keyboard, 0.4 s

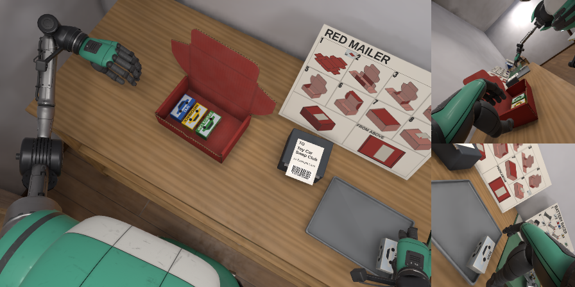R 472 873 23, 34 94 -6, 35 -7 93, 96, tips 15 -12 123, 24 105 125, 6 106 125, -10 40 66, -22 39 59. L -229 810 476, 54 81 -24, -74 59 32, 44, tips 15 -18 124, 21 -76 125, 4 -77 126, -13 -77 121, -27 -79 109. Base. Camera 960, 1 94 34, 100 -2 0

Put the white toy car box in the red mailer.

R> d3 f25 w4 x1
